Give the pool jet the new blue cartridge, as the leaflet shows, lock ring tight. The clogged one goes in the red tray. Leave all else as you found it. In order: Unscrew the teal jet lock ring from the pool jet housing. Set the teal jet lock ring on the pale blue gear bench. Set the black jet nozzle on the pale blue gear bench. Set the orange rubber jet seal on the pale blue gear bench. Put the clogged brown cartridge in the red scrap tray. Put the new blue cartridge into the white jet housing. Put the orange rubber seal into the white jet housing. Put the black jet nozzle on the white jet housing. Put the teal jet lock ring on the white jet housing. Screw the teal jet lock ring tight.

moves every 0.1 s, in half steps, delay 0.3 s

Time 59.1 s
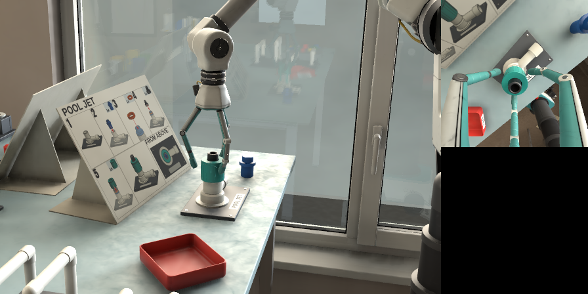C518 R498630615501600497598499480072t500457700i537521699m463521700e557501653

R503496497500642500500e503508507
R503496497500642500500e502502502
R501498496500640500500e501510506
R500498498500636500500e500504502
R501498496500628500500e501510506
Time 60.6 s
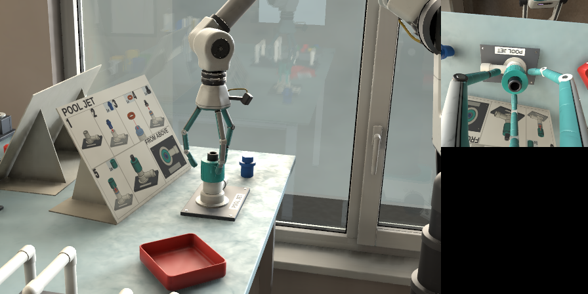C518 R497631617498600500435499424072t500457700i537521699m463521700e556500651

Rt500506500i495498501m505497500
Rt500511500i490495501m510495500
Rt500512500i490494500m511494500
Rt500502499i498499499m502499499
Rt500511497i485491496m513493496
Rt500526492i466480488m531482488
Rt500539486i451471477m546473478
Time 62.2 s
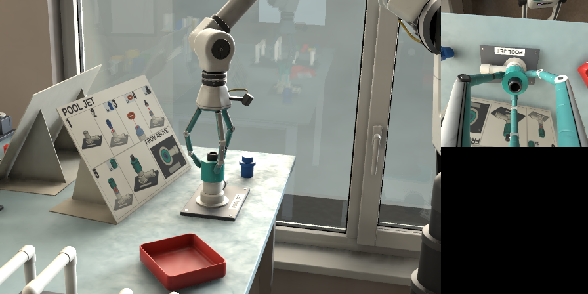C518 R497631617498600500435498424049t500469698i528517699m474515698e556500651

R502494498500476500500
R502494498500468500500
R502494498500460500500
R503494497502454500500m546475478
R503494497502450500500
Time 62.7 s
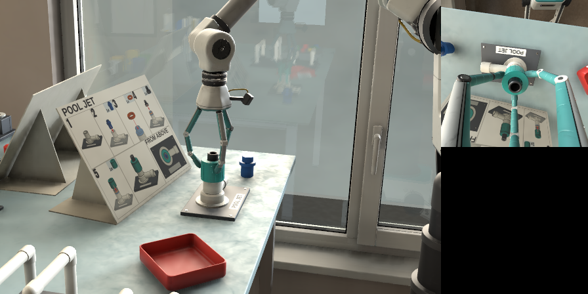C518 R497631617497600500443498418049t500470698i528517699m474515698e557501653

R503494497502448500500
R503492497500448500500
R503492497500446500500
R503492497500446500500
R503492497502446500500e507518516
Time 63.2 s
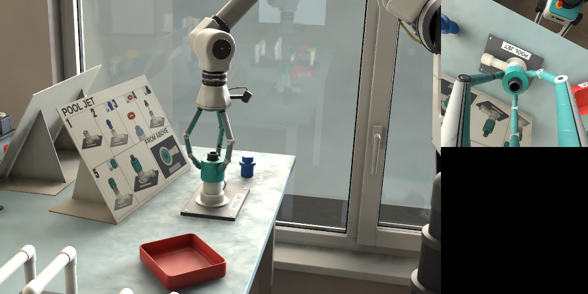C518 R497631616497600499471499404049t500470698i528517699m474516698e558503654

R503492497502448500500
R502492498502448500500
R502492498500448500500
R502492498500446500500
R502492498500446500500
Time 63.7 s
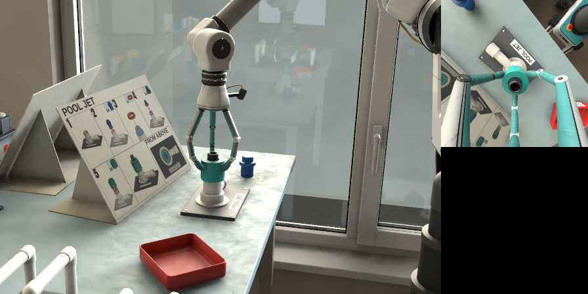C518 R497631616498600498504498400049t500470698i528517699m474515698e558505656

R502492498502446500500
R502492498502448500500t500535488i453469477m547475478
R502492498502448502500
R504492499500446502500
R504492499500446502500e509516514
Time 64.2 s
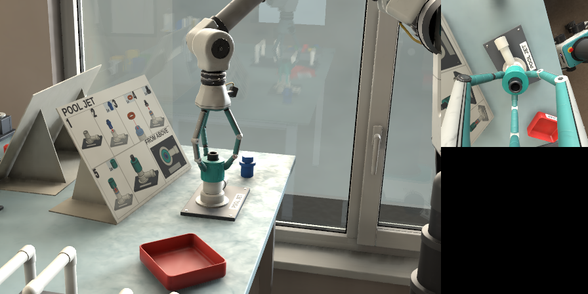C518 R497631615499600498543498410049t500470698i528518699m474516698e559507657

R504492499500446500500e507520514
R502492498502448500500
R502492498502448500500
R504492501502448500500
R504492501500446500500
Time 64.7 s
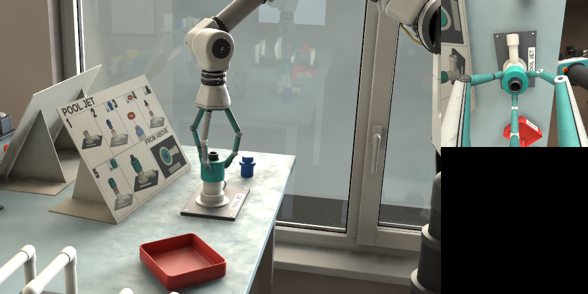C518 R497631615500600497573498431049t500470698i528517699m474516698e560510659

R502492500500446502500
R502492500500446502500
R502490500502448502500
R502492500502448500500
R502496500502446500500
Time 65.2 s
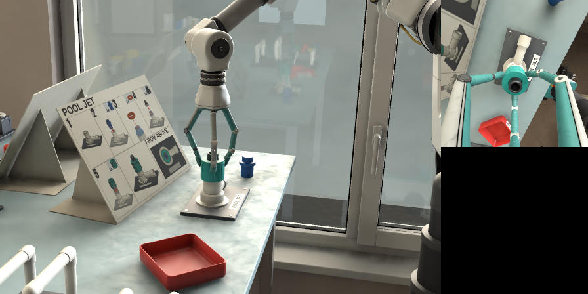C518 R497631614501600497591498458049t500470698i528517699m474516698e560511660

R502498500500446500500e504516509
R502498500500446500500
R502498500500448500500e500500500
R502498500500448500500
R502496500502448500500
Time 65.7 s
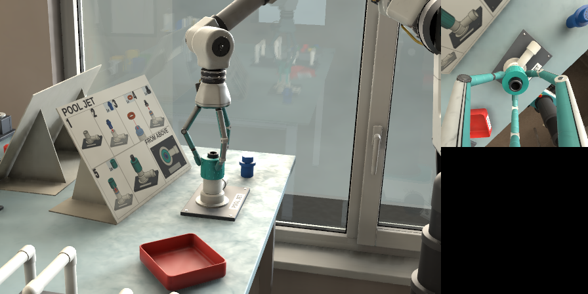C518 R498629615501600498600499494049t500470698i528517699m475516698e560511660

R502498498502450500500
R502498498502452500500
R502498498500458500500
R502498498500464500500
R500498498500472500500
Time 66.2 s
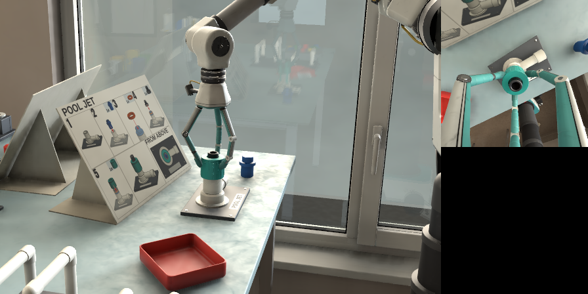C518 R498629615502600498596499529049t500470698i528517699m474516698e560511660

R500498498502478500500
hold
hold
hold
hold
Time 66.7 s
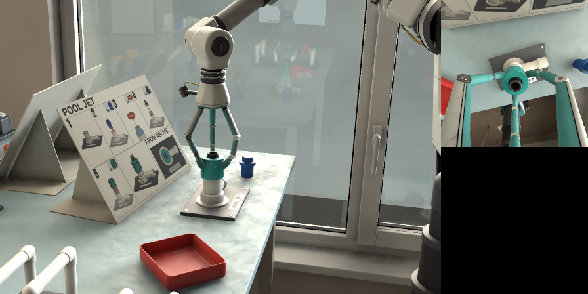C518 R499630615503600498586498551049t500470698i528517699m475516698e560512660

R500496498500500502500t500535489i452470476m546474478
R501496496
R501492494
R501486494
R501480494
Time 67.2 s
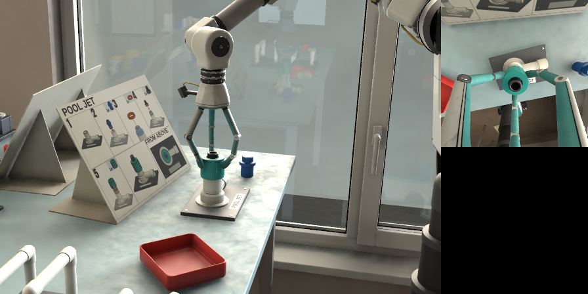C518 R499630615503600499584498554049t500470698i528517699m474516698e560512660

R503476497
R503474497
R502470498
R502468498
R504468499
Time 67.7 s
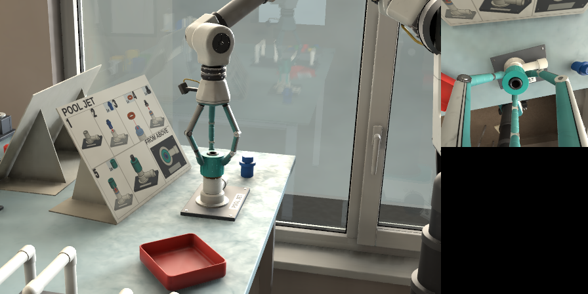C518 R499626614502600499584499554049t500470698i528517699m475516698e561510661

R504470499i451471476m545473478
R503470497
R503468497
R503468497
R502468498
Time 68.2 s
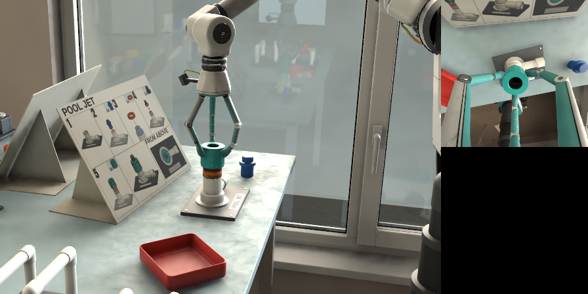C518 R499621615502600499584499554049t500470698i528517699m474516698e563508661

R502470498
R503472497
R503474497
R501476496e507500506
R501478496e509502508
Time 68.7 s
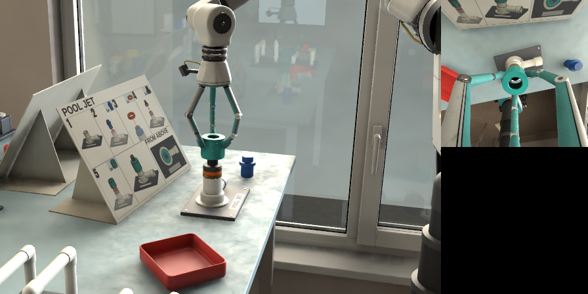C518 R499616615502600498584499554049t500470698i528517699m474516698e564506661

R500482498
R500484498
hold
hold
hold
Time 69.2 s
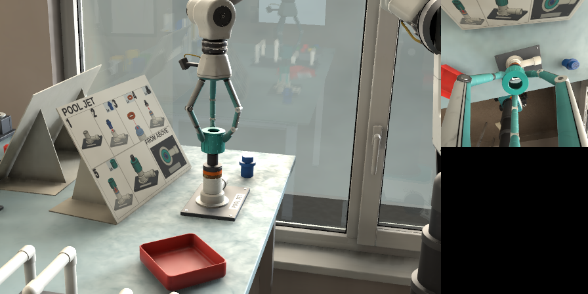C518 R499612614502600498584499554049t500470698i528517699m474516698e566504662

hold
R504498489502504500500
R506498481502508500500
R509496467500514500500t500534489m546474477
R513496458500520500500
R516496444500526500500
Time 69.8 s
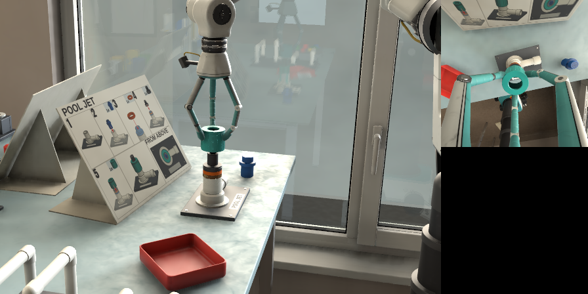C518 R499611614502600499585499553049t500470698i528517699m474516698e566504662

R521498433500532500500
R521496423500536500500
R523496415500540500500e473482465
R525496411500540500500e470482461
R526496407500542500500e469480456
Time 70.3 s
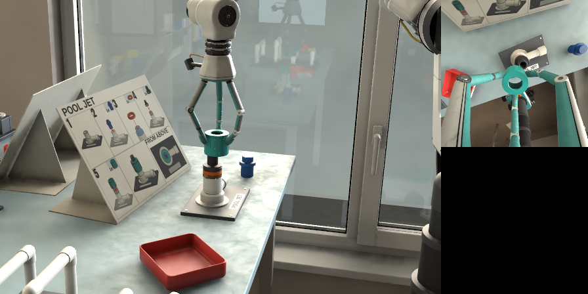C518 R501611604502600499592499539049t500470698i528517699m475516698e563501658

R528500410500542500500e467480452
R527508412500542500500e466496460
R523526421500542500500e462530477
R518548434500544500500e459564493
R512566455498544500500e461582502
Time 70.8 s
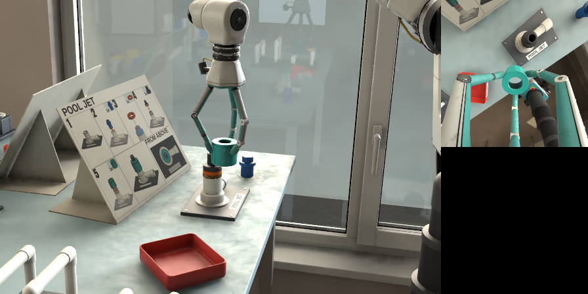C518 R506611587501600498599499512049t500470698i528517699m475516698e556496648

R508576473498542502500e468580505
R504562489498532502500e482558508
R505538495500520502500e490536506
Re497520505
hold
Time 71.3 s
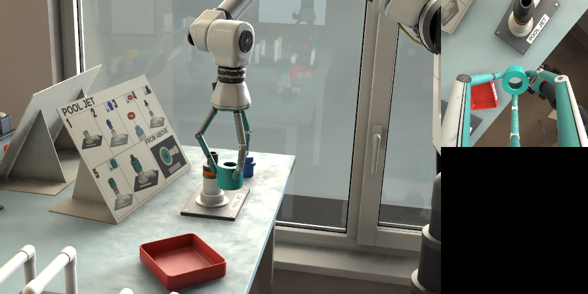C518 R508622577501600498598499483049t500470698i528517699m475516698e548506645

hold
hold
hold
R502498498 B500501500
R504498501 B500502500
R503498505 B500503500
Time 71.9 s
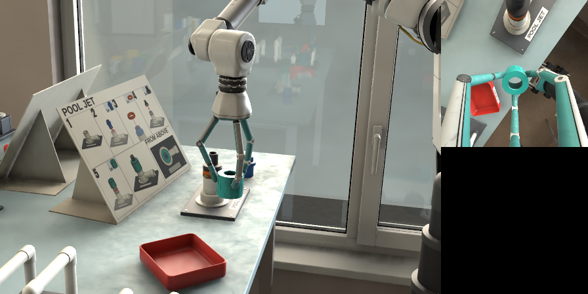C518 R508626577500600498597499476049t500470698i528517699m475516698e547510645

R505498507 B500505500
R504498509 B501506500
R506498511 B501507500
R505496515 B501507500
R506496520 B501508500
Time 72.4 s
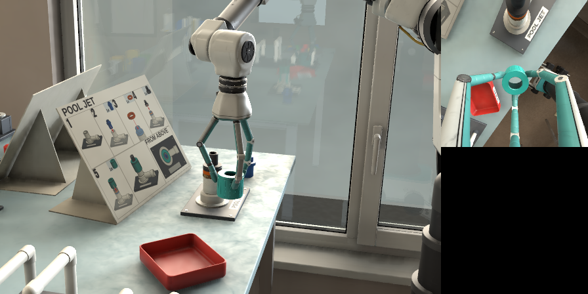C518 R508626576500600498597499476049t500470698i528517699m475516698e547510645

R507496524 B501509500
R507498526 B501511500
R506498528 B501512500
R508498528 B501513500
R510498531 B501514500
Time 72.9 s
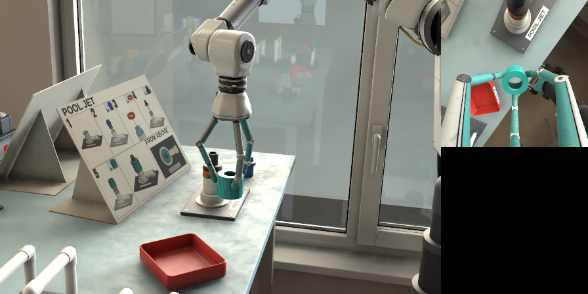C518 R508626576500600497597499477049t500470698i528517699m475516698e548510643

R511498533 B501514500
R510496537 B501514500
R510496539e531514535 B502515500
R510498541t501534490i450471475 B502516500
R510498539 B502517500
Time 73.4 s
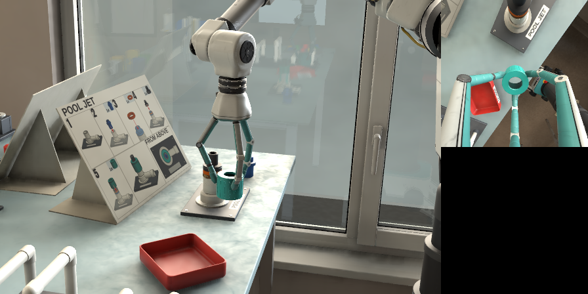C518 R508626575500600498597499477049t500470698i528517699m475516698e551510641

R512498539 B501517500
R512496541 B501517500
R511496543 B502517500
R511498543 B502517500
R511498543 B502517500
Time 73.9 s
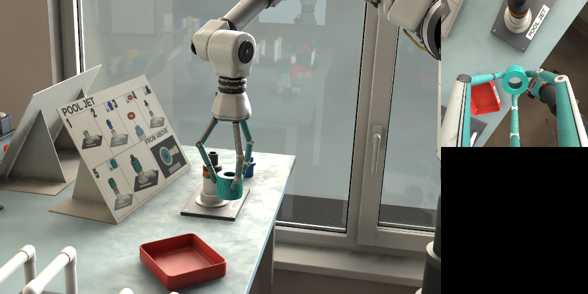C518 R508626575500600497597499477049t500469698i528517699m475515698e555511639

R513498544 B501517500
R511496543 B502518500
R511498543 B502517500
R510498541e539514529 B502517500
R512498541e539518529 B501516500
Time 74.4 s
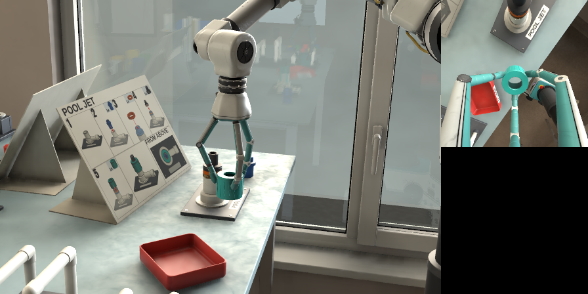C518 R508626575500600497597499477049t500469698i528517699m475515698e561512635

R512498539 B501516500
R510496537 B501515500
R510498537 B502514500
R509496535 B502514500
R509498535 B501513500
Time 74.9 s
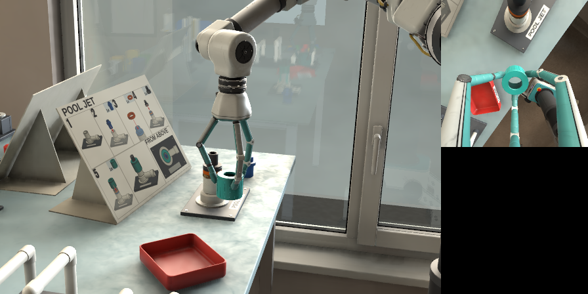C518 R508626575500600497597499476049t500469698i528517699m475515698e566514631

R508498530 B501512500
R508498528 B501511500
R507498526 B501510500
R507496524 B501509500
R508496520 B501508500
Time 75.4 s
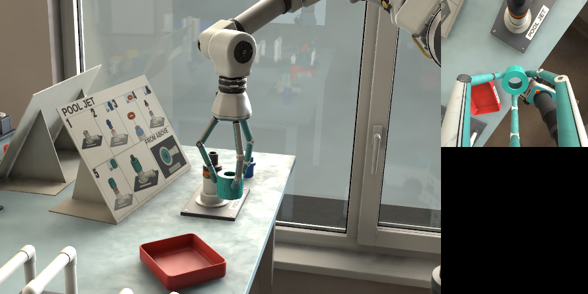C518 R508626576500600498597499477049t500469698i528517699m475515698e570515628

R506496518 B500507500
R505498513 B500506500
R506498511 B501505500
R504498509 B501504500
hold
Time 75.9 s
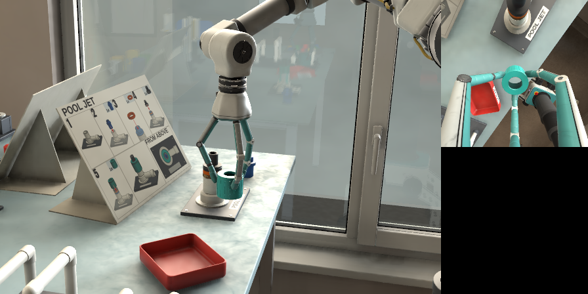C518 R508626576500600498597499477049t500469698i528517699m475515698e573516626

R503496503 B500501500
hold
hold
hold
hold
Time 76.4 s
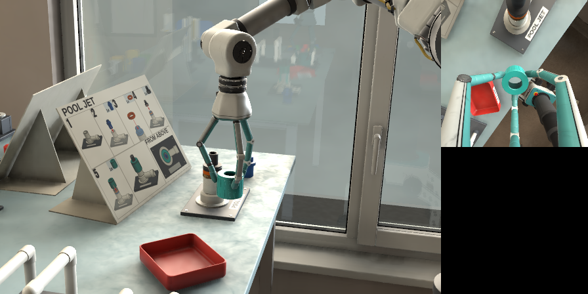C518 R508626577500600498597499477049t500469698i528517699m475515698e574516625

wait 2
Re507512504
R502496498e511520506
R502496498e515526507
Re515530507
R503494497e515534507
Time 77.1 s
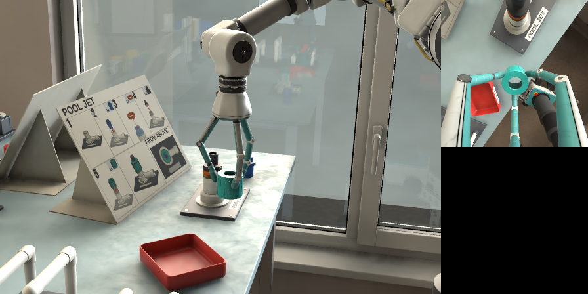C518 R508626577500600498597499477049t500469698i528517699m475515698e574517625

Re517538508
Re517544508
Re516548510
Re514548509
Re514544509
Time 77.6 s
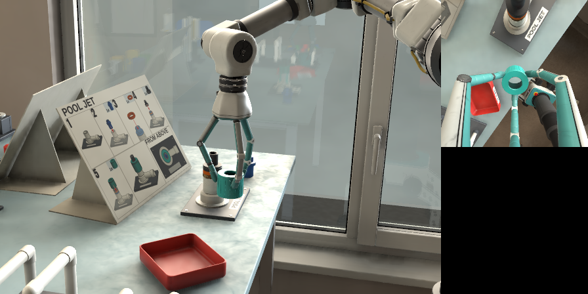C518 R508626577500600498597499477049t500469698i528517699m475515698e576522626

Re513544507
Re512550509
Re510552508
Re510552508
Re509554508
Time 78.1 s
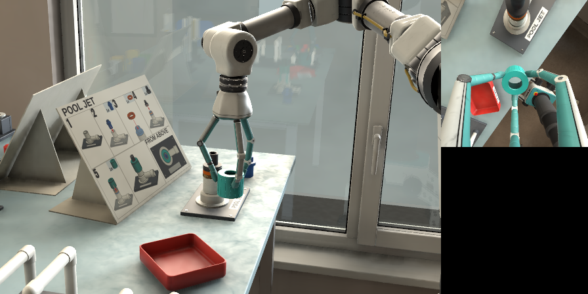C518 R508625577500600498597499477049t500469698i528517699m475515698e579532628

Re507556508
R500498498e506560510
Re504560509
Re502558509
Re503550507
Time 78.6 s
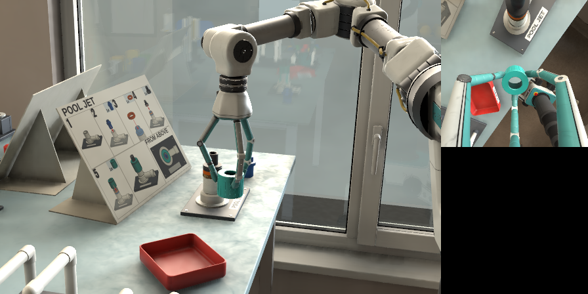C518 R508625577500600498597500477049t500469698i528517699m474515698e580540629

Rt501534490i449471474m545474478e501544506
R503500497
Re501524504
hold
hold
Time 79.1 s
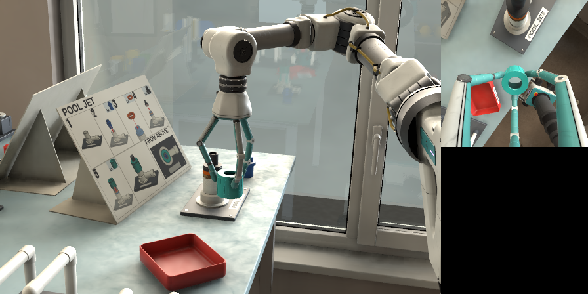C518 R508625577500600498597499477049t500469698i527517699m474515698e580551630

hold
hold
R500506498
R500518498
R500532498
